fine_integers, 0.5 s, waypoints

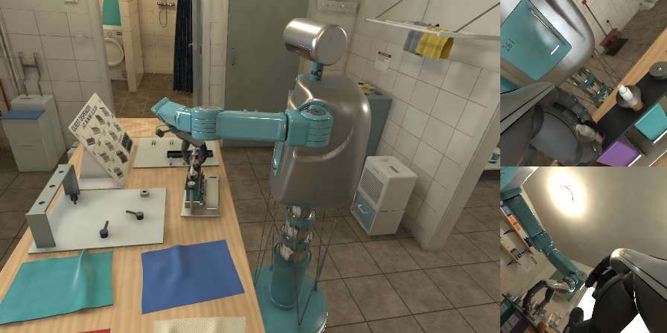R 332 -190 204, 40 84 -37, 16 33 93, 22, tips 17 21 106, 17 72 108, 6 44 74. L 445 72 152, 0 -1 -100, 99 16 0, 25, tips 15 -26 124, 23 -67 125, 6 -65 125. Base. Camera 143 1079 740, 7 -87 -49, -99 -13 8
33236,-18991,20441,5411,23511,15932,2219,1688,2091,10621,1669,7250,10795,629,4371,7405,44495,7249,15223,20320,23819,-128,2520,1528,-2599,12428,2312,-6712,12523,559,-6527,12479,0,0,0

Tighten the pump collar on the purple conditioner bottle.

33233,-18917,20407,5419,23518,15921,2227,1682,2086,10619,1667,7255,10790,630,4372,7417,44469,7448,15223,27687,14787,28,1040,1781,-4819,11736,2234,-5525,12200,569,-5660,12164,-11,-12,5
